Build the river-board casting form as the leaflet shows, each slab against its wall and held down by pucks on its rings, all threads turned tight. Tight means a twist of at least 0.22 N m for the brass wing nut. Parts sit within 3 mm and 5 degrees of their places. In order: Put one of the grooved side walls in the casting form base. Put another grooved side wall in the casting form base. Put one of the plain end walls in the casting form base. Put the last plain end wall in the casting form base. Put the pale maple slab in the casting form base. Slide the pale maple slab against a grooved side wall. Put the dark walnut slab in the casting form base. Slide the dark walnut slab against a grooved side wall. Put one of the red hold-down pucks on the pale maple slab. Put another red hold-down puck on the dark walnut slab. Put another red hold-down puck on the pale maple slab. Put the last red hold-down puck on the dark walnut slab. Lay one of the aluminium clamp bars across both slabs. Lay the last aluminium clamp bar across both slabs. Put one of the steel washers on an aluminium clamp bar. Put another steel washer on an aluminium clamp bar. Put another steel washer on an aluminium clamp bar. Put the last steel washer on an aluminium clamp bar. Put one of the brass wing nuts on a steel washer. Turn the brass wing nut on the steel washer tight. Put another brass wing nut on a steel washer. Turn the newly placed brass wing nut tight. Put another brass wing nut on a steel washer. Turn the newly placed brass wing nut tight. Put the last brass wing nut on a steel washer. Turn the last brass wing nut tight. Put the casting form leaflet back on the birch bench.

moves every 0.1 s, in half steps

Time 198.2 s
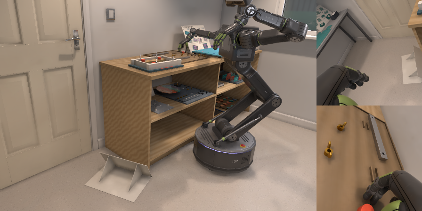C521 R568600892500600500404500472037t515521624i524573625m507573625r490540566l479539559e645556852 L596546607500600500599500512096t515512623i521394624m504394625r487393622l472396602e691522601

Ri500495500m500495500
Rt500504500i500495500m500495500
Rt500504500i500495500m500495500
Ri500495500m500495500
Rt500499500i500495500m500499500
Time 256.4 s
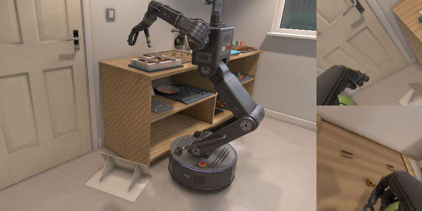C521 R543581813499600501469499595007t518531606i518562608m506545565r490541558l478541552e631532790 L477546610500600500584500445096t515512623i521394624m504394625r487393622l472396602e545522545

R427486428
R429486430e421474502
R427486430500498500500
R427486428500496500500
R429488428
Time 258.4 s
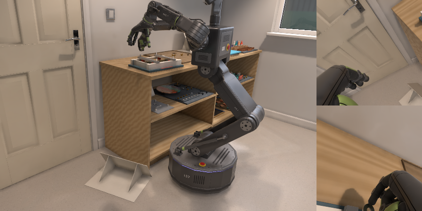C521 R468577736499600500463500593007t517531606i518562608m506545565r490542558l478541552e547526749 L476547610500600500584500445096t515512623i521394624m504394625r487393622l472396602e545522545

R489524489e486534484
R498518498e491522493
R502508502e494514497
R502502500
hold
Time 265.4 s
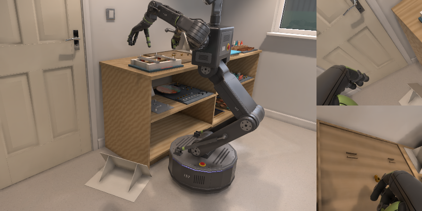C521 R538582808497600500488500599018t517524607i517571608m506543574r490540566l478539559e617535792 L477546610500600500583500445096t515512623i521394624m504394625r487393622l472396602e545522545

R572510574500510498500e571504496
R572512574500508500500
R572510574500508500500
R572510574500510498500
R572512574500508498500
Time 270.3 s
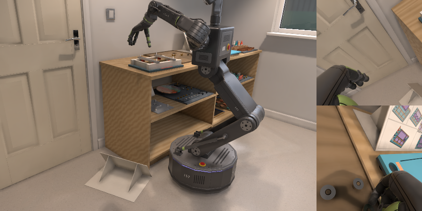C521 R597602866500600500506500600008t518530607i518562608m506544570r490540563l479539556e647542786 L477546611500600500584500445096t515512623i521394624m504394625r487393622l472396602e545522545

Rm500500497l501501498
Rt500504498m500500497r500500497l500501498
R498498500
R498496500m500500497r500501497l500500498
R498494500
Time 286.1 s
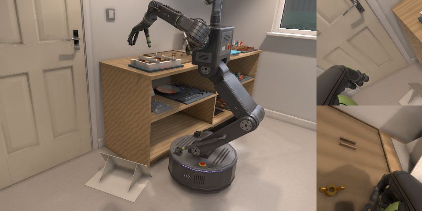C521 R578603865500600501471499596018t517523606i517570608m506543574r490540566l478539560e640541789 L477546611500600500584500445096t515512623i521394624m504394625r487393622l472396602e545522545

hold
Ri501494500
Rt500502500i500495499
Rt500502500i500497500
Rt500502500i500498500
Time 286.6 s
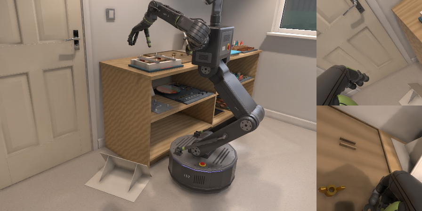C521 R578603865499600501471499596009t517529607i518562608m506543574r490540566l478539560e640541789 L477546611500600500584500445096t515512623i521394624m504394625r487393622l472396602e545522545

Rt500503500
Rt500500499i500498499
Rt501502499i501496498m500500498r500500498l501500498
Ri501495498m500500497r500500497
Rt501503499m500500497l501500497
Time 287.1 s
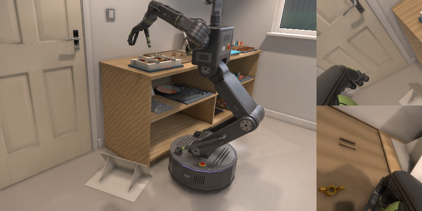C521 R578603865499600501471499596007t518530606i518561608m506543572r490540565l479539558e640541788 L477546611500600500584500445096t515512623i521394624m504394625r487393622l472396602e545522545

Rt500503499m500500497r500500497
Rm500500497r500500497l500500498
Ri501496498m500500497l500500498
Rm500500497r499500497l500500498
R498500500
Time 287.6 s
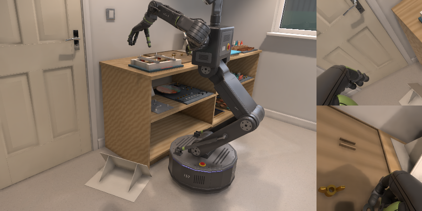C521 R578602865499600501471499596006t518531607i518561608m507544568r490540561l479539555e640541788 L477546610500600500584500445096t515512623i521394624m504394625r487393622l472396602e545522545

R498498500m500500497r500501497l500501498
R498496500
R500494500
R500488500
R498484500i500496499m500501499r499501499l500501499
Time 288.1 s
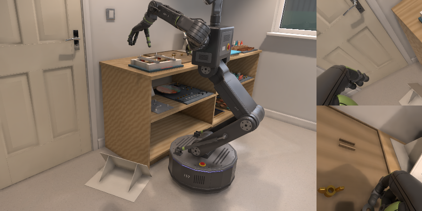C521 R579601865500600501471499596006t518531607i519561607m507544565r490541558l479540553e640541788 L477546611500600500584500445096t515512623i521394624m504394625r487393622l472396602e545522545

R498482500
R500482500
R500484500
Ri501497499m500500501
Rr500500501l501499501
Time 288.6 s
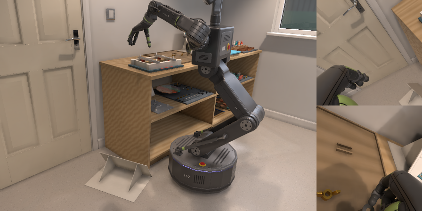C521 R578598865499600501471499596007t518531607i518561608m507545564r490542557l478541552e640540788 L477546611500600500584500445096t515512623i521394624m504394625r487393622l472396602e545522545

Rt500501498m500500502
Ri500498500r500500502l501499502
R496488498t500502498i500496499l500500501
R495470493t500503498r500501500
R482460478t500504498i501494498m500500499l500501499
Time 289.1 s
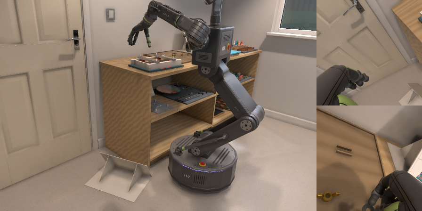C521 R578595864499600501472499596007t518531607i518561609m507545566r490542559l478541554e641540788 L477546611500600500584500445096t515512623i521394624m504394625r487393622l472396602e545522545

R461464451500498500500r500500498
R447472430
R440478421498498500500m500500499r500500499l500500499
R436482419498498500500e490490503 Le500502500
R436482419500498500500e485490504
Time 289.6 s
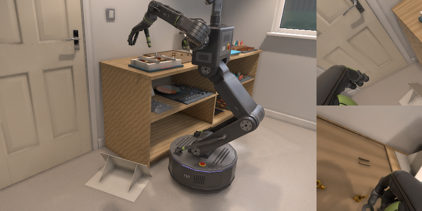C521 R564588846499600500470499595007t518531607i518561609m507545565r490542558l478541552e641538788 L477546611500600500584500445096t515512623i521394624m504394625r487393622l472396602e545522545

R437482417500498500500e479492506
R439484417498498500500e467488508
R436482419498496500500
R436482419
R437482417
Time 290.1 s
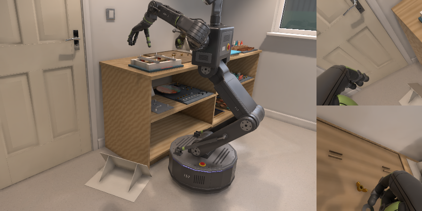C521 R547583823499600500468499595007t518531607i518561609m507545565r490542558l478541552e632536790 L477546611500600500583500445096t515512623i521394624m504394625r487393622l472396602e545522545

R436484419
R436484419500498500500
R436484419e433482503
R436484419498498500500e424474498
R436486419
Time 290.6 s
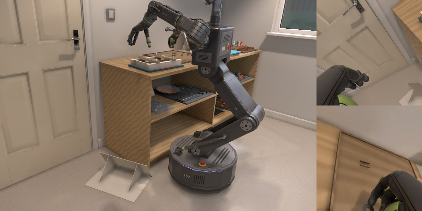C521 R529579800498600500467499594007t518531607i518561609m507545565r490542558l478541552e614531791 L477546610500600500584500445096t515512623i521394624m504394625r487393622l472396602e545522545

R436488419500496500500
R436488421
R436490421
R434492420498498500500e412486472
R436496423e413486466
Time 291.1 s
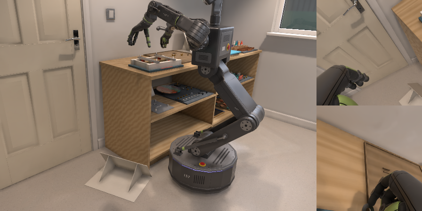C521 R513576780499600500465500594006t518531607i518560609m507545565r490542558l478541552e591528786 L477547610500600500584500445096t515512623i521394624m504394625r487393622l472396602e545522545

R438498427500498500500e418492463
R448504440e433498467
R466514460500498502500
R482522480
R495524493
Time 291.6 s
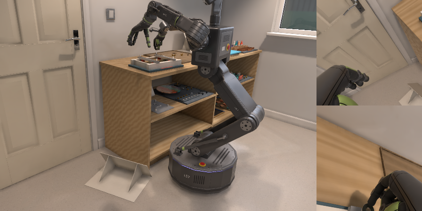C521 R499578764499600500463500593006t518531607i518560609m507545565r490542558l478541552e575528779 L476547610500600500584500445096t515512623i521394624m504394625r487393622l472396602e545522545

R500516500
hold
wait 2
R502498500
hold
R506498503
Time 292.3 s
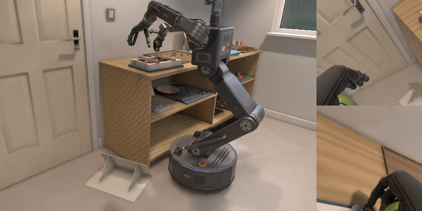C521 R498581763498600500463500593006t518531607i518560609m507545565r490542558l478541552e575529779 L477547610500600500584500445096t515512623i521394624m504394625r487393622l472396602e545522545

hold
hold
hold
R502500500496500502500
R504502500493500505500
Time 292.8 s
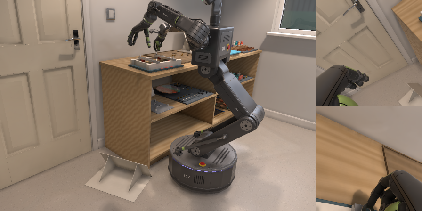C521 R499581763497600498463501593006t518531607i518560609m507545565r490542558l478541552e576530780 L477547610500600500584500445096t515512623i521394624m504394625r487393622l472396602e545522545

R504502502491500507500
R504502502491500507500
R504502502491500507500
R504502502491500507500
R502502502493500505500
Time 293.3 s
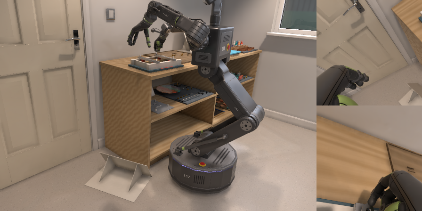C521 R499582763491599490463506593006t518531607i518560609m507545565r490542558l478541552e580532782 L477547610500600500583500445096t515512623i521394624m504394625r487393622l472396602e545522545

R502504502
R502502500
hold
hold
R502500502498500502500
R502502502
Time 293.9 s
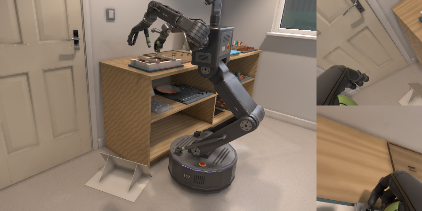C521 R499583763490599489463507593006t518531607i518560609m507545565r490542558l478541552e581533783 L477547610500600500584500445096t515512623i521394624m504394625r487393622l472396602e545522545

R502504500500500502500
R502504500
R502506502
R502510502
R502512502
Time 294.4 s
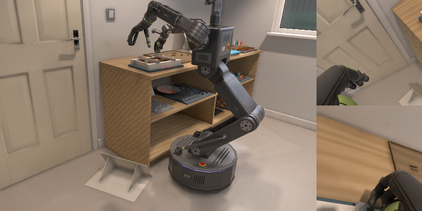C521 R499585763489599489463507593006t518531607i518560609m507545565r490542558l478541552e581534783 L477547610500600500584500445096t515512623i521394624m504394625r487393622l472396602e545522545

R502512500
R502512500
R502510500
R502506502
hold
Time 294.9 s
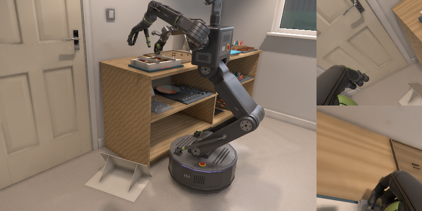C521 R499588763489599489463506593006t518531607i518560609m507545565r490542558l478541552e581536783 L477547610500600500584500445096t515512623i521394624m504394625r487393622l472396602e545522545

hold
Rt500503498i500496498
Rt500501499i500499499
Rt500499500i500501500
Rt500496500i500503500
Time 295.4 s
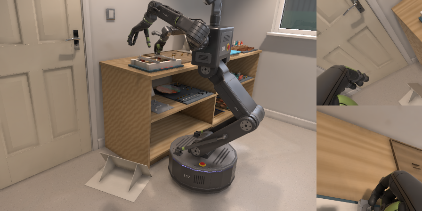C521 R499588763489599489463506593007t518531607i518561609m507545565r490542558l478541552e581536783 L477547610500600500584500445096t515512623i521394624m504394625r487393622l472396602e545522545

Rt500494500i500505500
Rt499493500i499511500m500499504r500498503l501498502
Rt499496499i498511499m500500506r500497504l501498503
Ri498509499m500500506r500499507l500499502
Ri499504499m500500506r500500505l500500502
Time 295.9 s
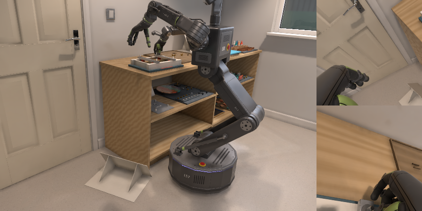C521 R499588763489599489463506593020t517523606i517573608m507544570r490540562l479539555e581536783 L477547610500600500584500445096t515512623i521394624m504394625r487393622l472396602e545522545

Rt500501500i500498500l500500502
Ri500496500r500500502
Rl500500502
Ri500498500
R502494500t500499500i500500501l501500502
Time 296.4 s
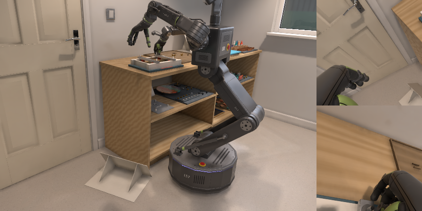C521 R499588763489599489463506593017t517524606i517570607m507544574r490540566l478539557e581536783 L477547610500600500584500445096t515512623i521394624m504394625r487393622l472396602e545522545

R502474500i500501500e498484498
R506454505e506474501
R523454527500502500500l500500501e529476511
R545468551502502498500e554484522
R561484571502502498500e570494526
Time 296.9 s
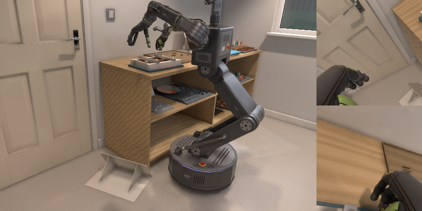C521 R504579769490599490464506593019t517523606i517571607m507544574r490540566l479539559e587531786 L476547610500600500584500445096t515512623i521394624m504394625r487393622l472396602e545522545

R568496580502504496500i500499500
R570504582
R568504582502502498500
R568506582502502496500
R567506584504504496500e574502506
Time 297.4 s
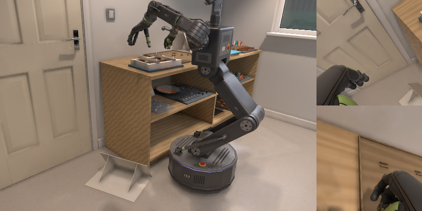C521 R522580791492599492466505594019t517523606i517570607m507544574r490540566l479539559e610533791 L477547610500600500583500445096t515512623i521394624m504394625r487393622l472396602e545522545

R565506584
R566508582502502498500
R565510584502502498500
R565510584502502498500
R565510584502502498500
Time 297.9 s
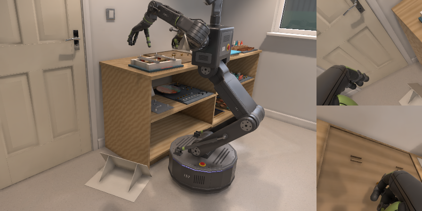C521 R539582812493600495468503595019t517523606i517570607m507544574r490540566l479539559e629536791 L477546610500600500584500445096t515512623i521394624m504394625r487393622l472396602e545522545

R565510584502502496500
R565510584e541504490
R564512581502502498500e537500490
R563512583504502498500
R563512583504502498500
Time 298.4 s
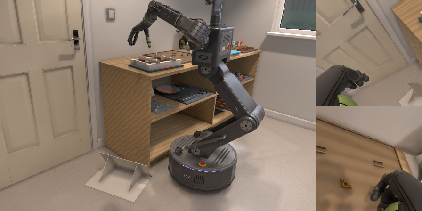C521 R559586838496600497470502595019t517523606i517570607m507544574r490540566l479539559e640538788 L477546611500600500583500445096t515512623i521394624m504394625r487393622l472396602e545522545

R565512584502502498500
R564512581502502498500
R564512581504502498500
R564512581
R560512579502500498500
